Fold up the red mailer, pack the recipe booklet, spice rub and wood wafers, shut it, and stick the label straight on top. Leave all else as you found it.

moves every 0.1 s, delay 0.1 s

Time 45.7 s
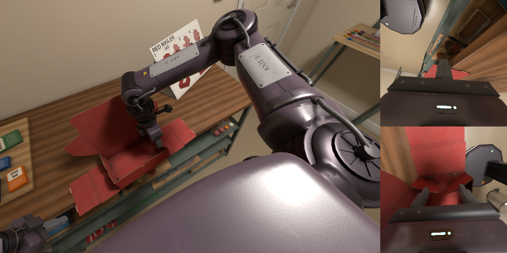C555 R463644330501600500561499421077e528541339 L390659253527587542414502551000e389552167 E466556

hold
hold
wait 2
L501499502
L502500503
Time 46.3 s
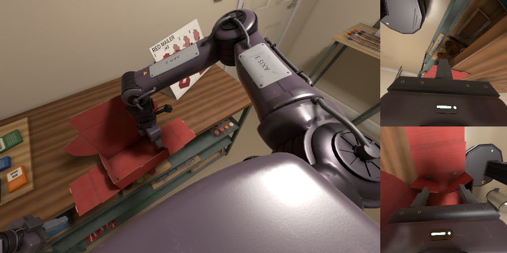C555 R463644329501600500561499421077e527541339 L390659253527587542414502551000e389552167 E466556

hold
hold
hold
L507509504501498498500
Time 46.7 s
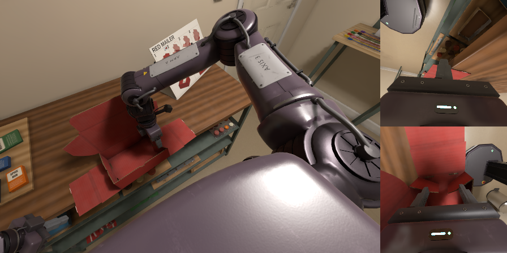C555 R463644329501600500561499421077e527541339 L390659254527587542414502551000e388553167 E466556

L514518507502496497500
L516522510502497497500
L515521513503498497500e494509517
L512517513503499497500
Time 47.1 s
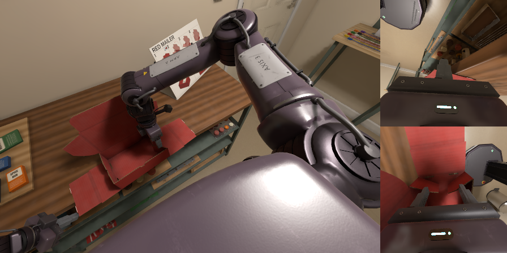C555 R463644329501600500561499421077e527541339 L396667257529584545412504548000e387556171 E466556

L508509512502500498500
L506494507
L503479504500500500514
L502472506500502501500
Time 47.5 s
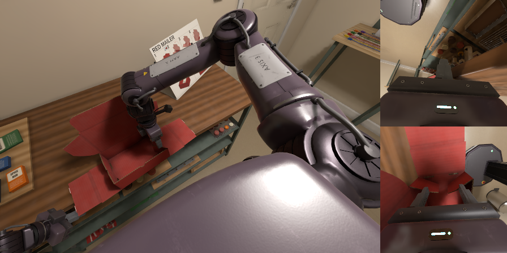C555 R463644329501600500561499421077e528541339 L399668261531583547412505548000e386558175 E466556

L501471509500505501540
L500469514500508501540
L500467517500510502540
L504466522500512502540
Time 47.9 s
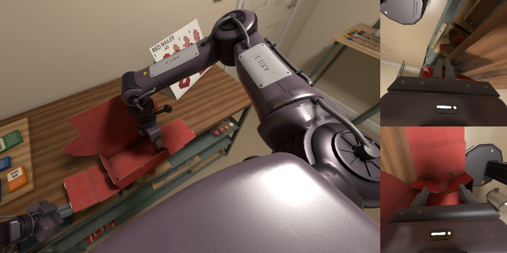C555 R463644329501600500561499421078e527541339 L398656265533583545417503555015e386555173 E466556

L510466526501515502540
L518469525504518506538
L525474521508521510500
L525480518513523514500
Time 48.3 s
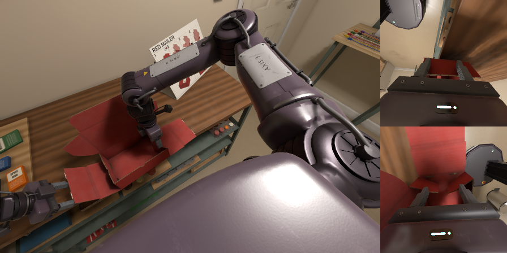C555 R463644329501600500561499421077e528541339 L403642275537584540433495574072e384553179 E466556

L519485518516523516500e498495505
L516489520517525519500
L516492524518527522494
L518496528518527523500
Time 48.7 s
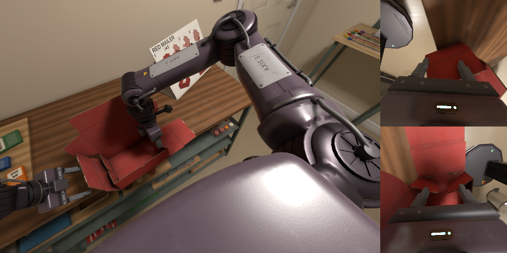C555 R463644329501600500561499421077e527541339 L411636284530583547470462587074e383552181 E466556

L518500531517528524489
L516504530515529525500
L513508527513528525490
L509511523511526525500
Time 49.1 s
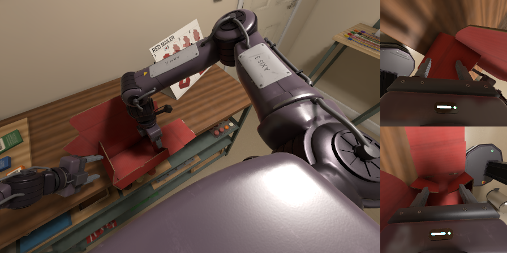C555 R463644329501600500561499421077e527541339 L418637297522581555526441576057e381554190 E466556

L506514518508523524497e499502526
L504513514504516521500
L502511509499509517496
L502510505495504514500
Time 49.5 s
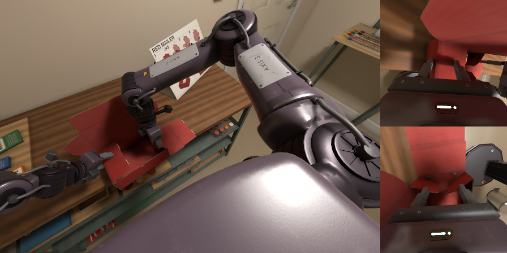C555 R463644329501600500561499420077e527541339 L419642304510582557565451558051e380555202 E466556

L502510504493501513492
L501510503492499512500
L500512503492499512493
L499516503492499512500
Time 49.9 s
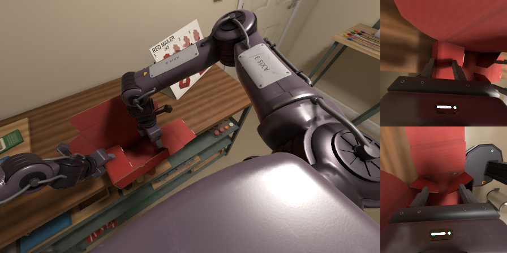C555 R463644330501600500561499420078e527541339 L419645304494588547574472561042e381554214 E466556

L499519503493499512500
L499522504494499510500
L500522503494499509500e513507531
L500519503496500507500
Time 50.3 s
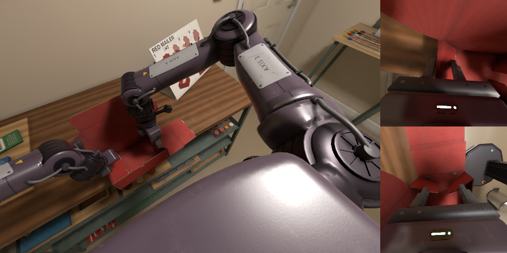C555 R462644329501600500560499420078e527541339 L417651305477590537577493563039e385556228 E466556

L500516503498500504491
L499512501
L497507499499500499478
L495504497
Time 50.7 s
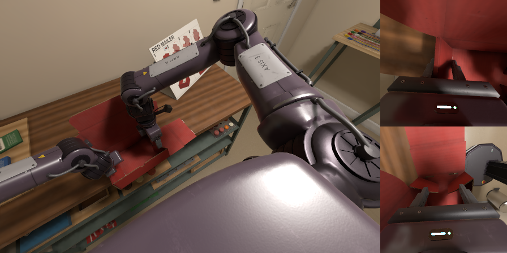C555 R463644329501600499560499420078e527541339 L417656305472590534577500563038e388558235 E466556

L496502497501499500490
L498501499501499500490
L498500499500500500490
L498500499500500500491
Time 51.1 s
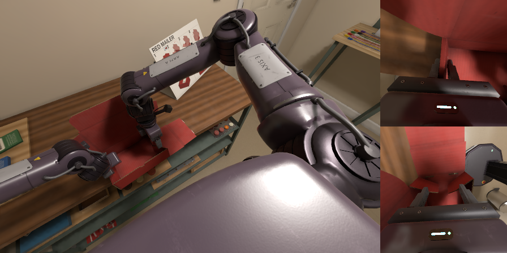C556 R463644329501600499560499420078e527541339 L415656303472590534577500564019e388558233 E466556

L498499499500500500485
L500498500
L501497501
L501496501
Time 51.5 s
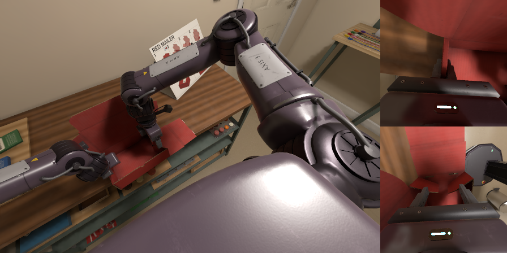C556 R463644329501600500560499420078e528541339 L415656303472590533577500563011e387557232 E466556

L501496501
hold
hold
L501498501501500500497
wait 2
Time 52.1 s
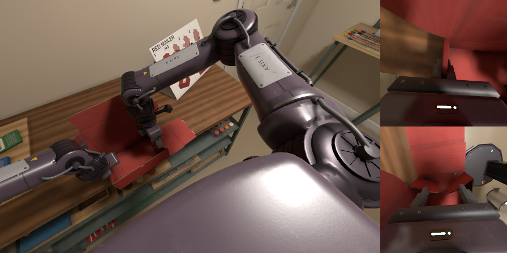C556 R463644329501600500560499420078e527541339 L415655303472590533577501563009e387557232 E466556

hold
R501502502502499501492
R502492505503497502478
R505486508503497504500
R512484509503498505460e522488503
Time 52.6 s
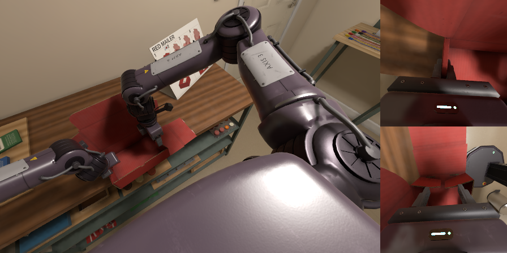C556 R464641330500600502563502422064e529540338 L415655302472590533577501563009e388557231 E466556

R530490514500499508468e545492504 L502504497
R546497520497501511463 L502510498
R553506520495508513500 L502512499
R552514518494514513486 L502515499500500499504
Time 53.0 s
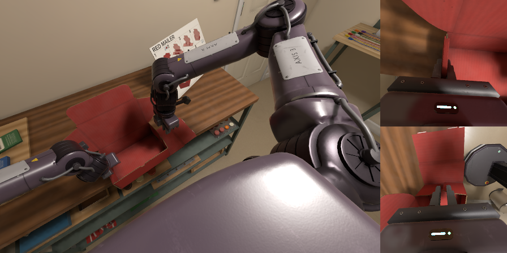C556 R478638338486599500561509421007e550537340 L415656303472590534577500563009e388557232 E466556

R550521513492516512500 L502519499
R549524508490516511500 L501520499
R551528503489515512500 L500520499
R551530501490514512500 L500519500
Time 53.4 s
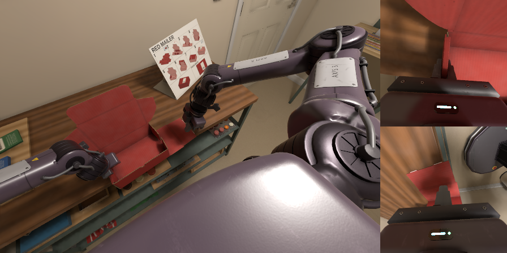C555 R499647344467594493538506408000e582545333 L414658303474591532578500563010e387558232 E466556

R546527500491512510500 L500519500
R535521500493509508500 L500518500503499502510
R519512500496505504500 L499517500504499503503
R505504501 L496513504505499504500
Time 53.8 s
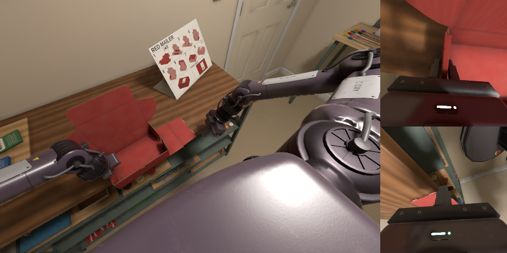C555 R518658344453587488522499403000e598550321 L414659303476592530578500563020e386559233 E466556

L496512503
R498500500500500500500 L496510503
L497506502
L497503502
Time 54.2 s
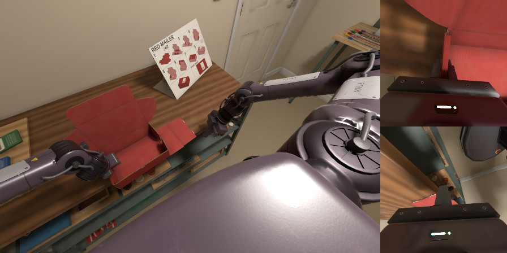C556 R518659344453587488522498402000e600550319 L415658303476592531578499563013e387558232 E466556

L498500501
L498498500503499504487
L499498500503499503500
hold
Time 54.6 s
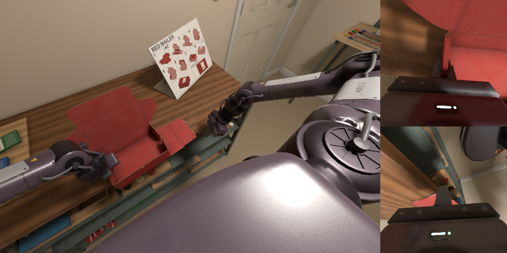C556 R519658343453587488522498402000e601550318 L415657302474591532578500563009e387558231 E466556

hold
hold
hold
hold
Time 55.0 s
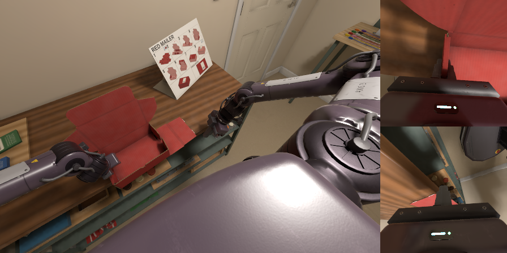C556 R519658343453587488522498402000e601550317 L415657302473590534577500563009e387558231 E466556

L499501499500501500500
L500501499500502500500
L500500498500503501500
L500500498501504501500
L500500499501505501500
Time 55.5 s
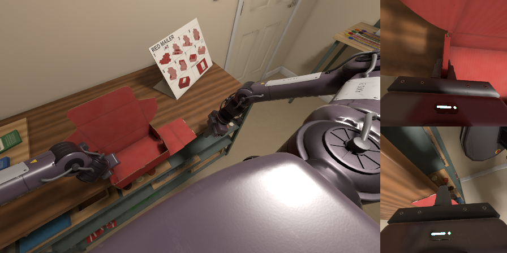C556 R519658343453587488522498402000e601550317 L415657302473590534579500562009e387558230 E466556

L499501499500504501500
L499501499500502500500
hold
hold
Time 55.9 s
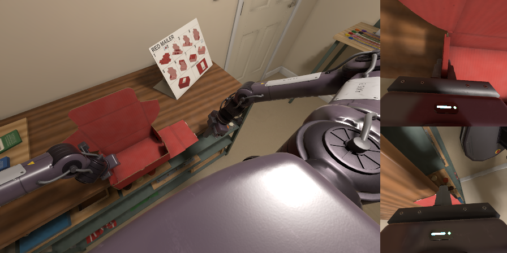C556 R519659343453587488522498402000e601550317 L415657302475590535582500558009e386557229 E466556

hold
hold
R499498498
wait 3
R492509500499500502500
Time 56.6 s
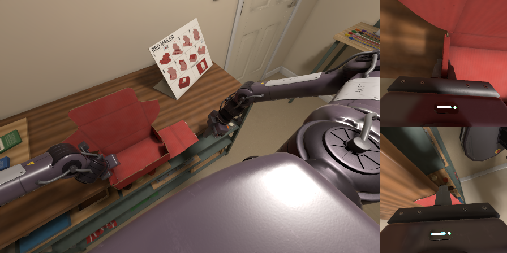C556 R519658343453587488522498402000e601550317 L415657302475590535582500558009e386557229 E466556

R484520501498500503500
R480524500497499504500
R480522498498499504500
R484516496499500503500
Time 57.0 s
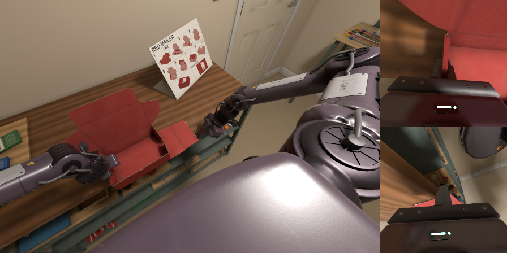C556 R513665343449585485523496403000e594553324 L415657302475590535582500558009e386557229 E466556

R488508495499501502500 L499500499
R492493495
R495479497500499501514
R494472499501497501500
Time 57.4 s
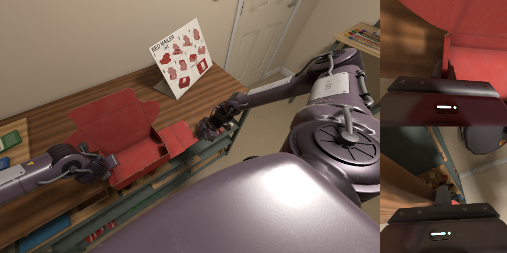C556 R508669342447583483522495403000e590555326 L415657302475590535582500558009e386557229 E466556

R492471501501495500540
R488469504501493499540
R483467505501490499540
R478466502502487499540
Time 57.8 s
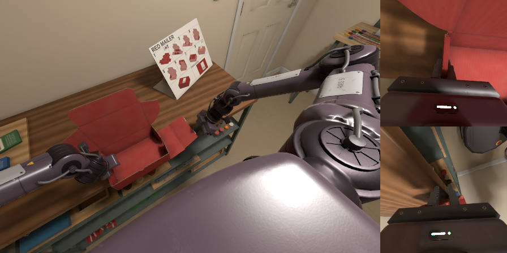C556 R504657343448583481529496404029e592551325 L415657302475590535582500558009e386557229 E466556

R473466498503485500531
R472469488507482503500
R474473481512479505500
R476479482517478508500e495493503
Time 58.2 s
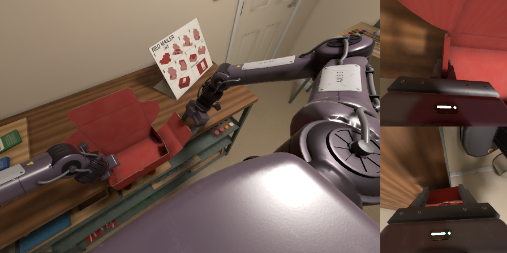C556 R494643342452584474550502414074e587548329 L415657302475590535582500558009e386557229 E466556

R477485487521478510500e496493502
R476489490524476511500
R473493491526473511494
R469497492527472509500
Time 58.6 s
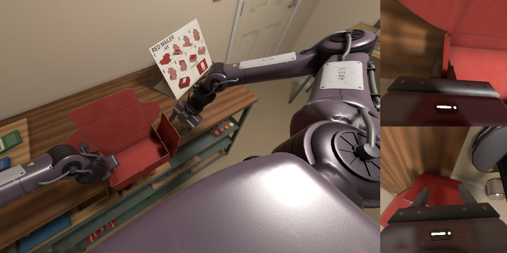C556 R483636336447583482574534442074e586546330 L415657302475590536582500557009e386557229 E466556

R466500492528472508488
R467503493528471507500
R471507495528472505489
R476510498527474503500e471499512
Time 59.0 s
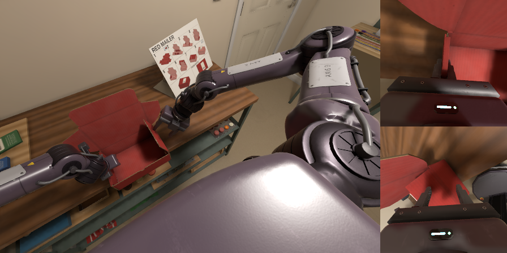C556 R469636333442581492581558497062e577546334 L415657302475590535582500557009e386557229 E466556

R481513499525477500496
R487512500521483497500
R492511500517490494497
R496509500513496492500
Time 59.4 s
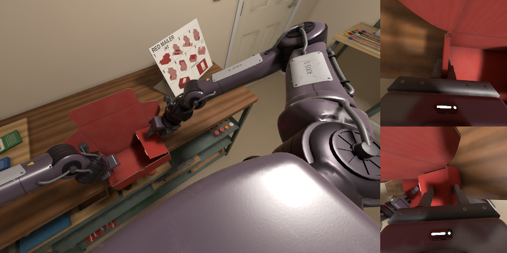C556 R461641333442581502573551545052e566546338 L415657302476590535582500557009e386557229 E466556

R499508500510500490493 L501500501502501501500
R500509501509501488500
R500511501510501488494
R500513502510501488500e461499502
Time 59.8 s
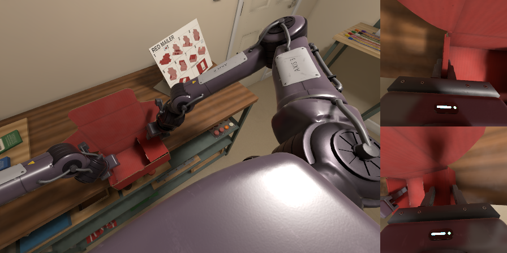C556 R460644334454587516577531556043e554544340 L415658302475591534582500558009e386557230 E466556

R500516501509501489500e460501500
R500520502508501490500e462507499 L501499501
R500520502507501491500e466510497
R501517502506501493500e472509497
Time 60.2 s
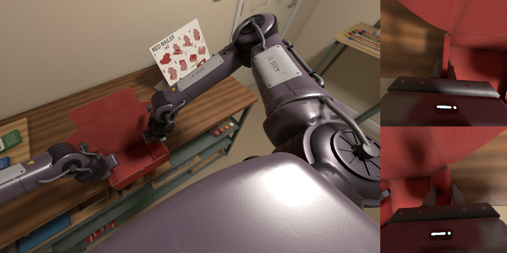C556 R460650335468590529581510558039e539544340 L415657302476591534582500558009e387557230 E466556

R501514501504501496490e481508498
R502509502502501498490
R504505503501501499490
R506502504500501499481
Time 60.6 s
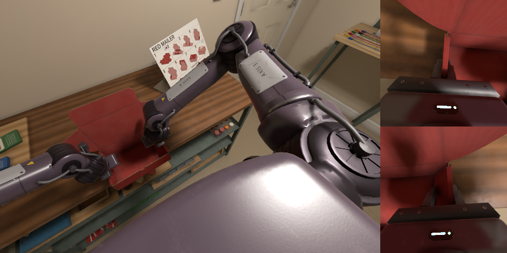C556 R460656335474590535581501558037e531547339 L415657302476590535582500557009e387557229 E466556

R507500504500500500490
R507499504501500500490
R507499504501500499477
R505499504
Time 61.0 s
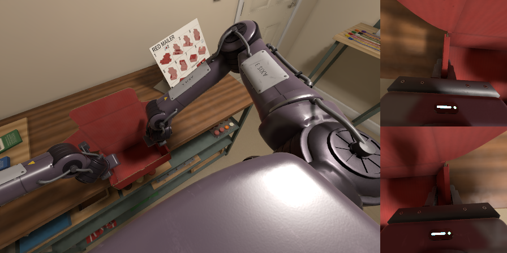C556 R462656336474590535581501558029e533547339 L416657303476590535582500557009e387557230 E466556

R505499503501501499500
R504498503
R504497503
R503497502
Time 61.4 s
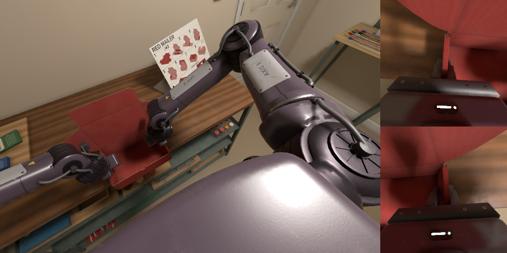C556 R462656337474590535582501558022e534546339 L416657303476590536582500557009e387557230 E466556

R502497501
hold
hold
R500498499500500500497
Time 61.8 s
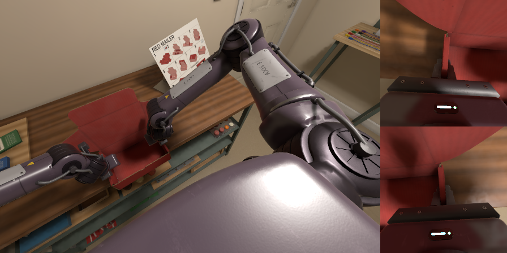C556 R463655338475590536582500558009e534546339 L415657302476590536582500557009e387557229 E466556

hold
R500499499
hold
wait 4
R500504499 L499503501
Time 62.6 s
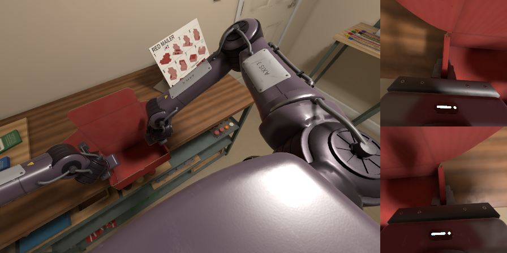C556 R463655338475590536582499558009e534546339 L415657302476590536582500557009e387557229 E466556

R500510499 L499505503500500501504
R500512499 L499507504
R501515498499500500504e500513499 L499509504
R501517497e503517500 L499511504
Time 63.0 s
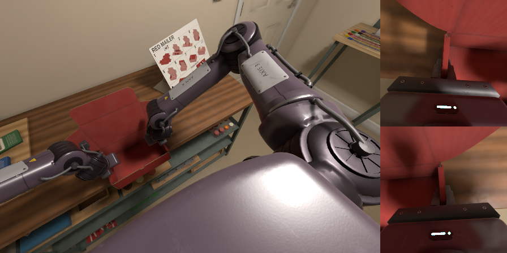C556 R462657339475590536582499557010e532547340 L415658304476591533582501557009e387558232 E466556

R501518498e503517500 L499514504
R500518498 L500516503503500501500
R500518499 L500516503
L499517503
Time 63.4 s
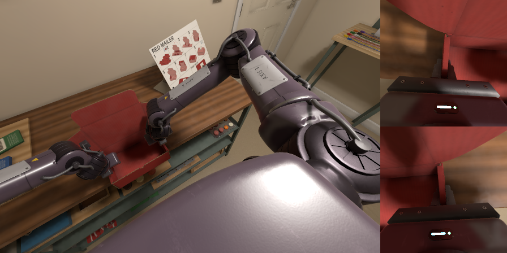C555 R461659340477591534582500557010e533551342 L414659305476591533582501558010e386558233 E466556

R499517500503499503510 L499517503503500501510
R499516500503499503503 L499516504503500502503
R500513501 L499514504
R500512501 L499510504
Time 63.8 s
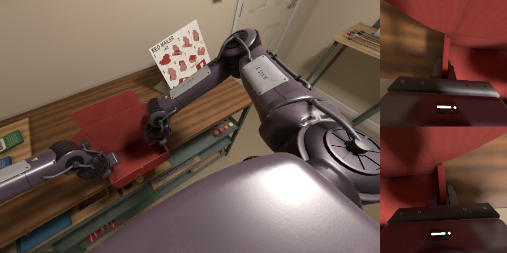C555 R461659339477592531582501558019e533551342 L414659305476591533582501557010e386558234 E466556

R500510502 L498505505
L498500505
L498497504504499503487
L499498503e499497501
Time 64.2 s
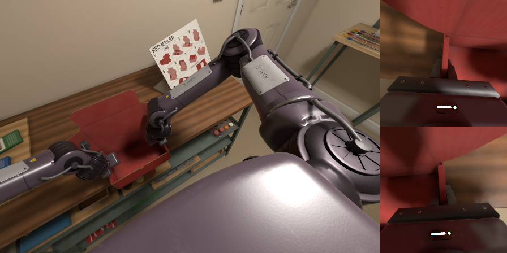C555 R462659338477592531582501558013e534551341 L415658304476591533582500557010e387558232 E466556

R500511502 Le501497503
R500511502 L500499503
hold
hold
R500506502505500502511
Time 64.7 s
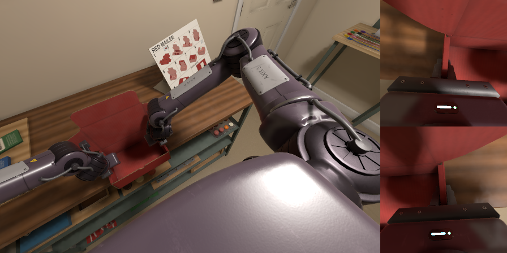C555 R462659338477592532582501558013e535551341 L414658304475591535582501557009e387557232 E466556

R500500502505500502518
R499496502
R500492500503500503519 L499500502
R502488496 L496500507501499500500
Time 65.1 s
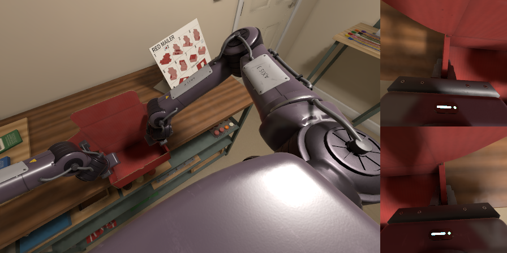C556 R463657338477591534582500557013e535550340 L415657304475590535582500557009e387557231 E466556

R505483493 L491499514
R507476489 L488500518
R509468486 L486500520
R512464486 L486500520
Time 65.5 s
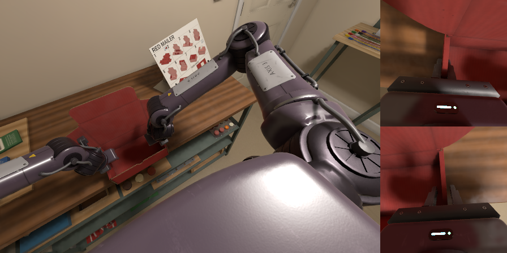C556 R464650335475590535582500558032e538546340 L411657309475590535582500558009e388557233 E466556

R515464489499502499503e512478499 L487500519
R527465497494508498500 L488500518
R539465507488514496506 L489500517
R549466515484518495500 L490500515
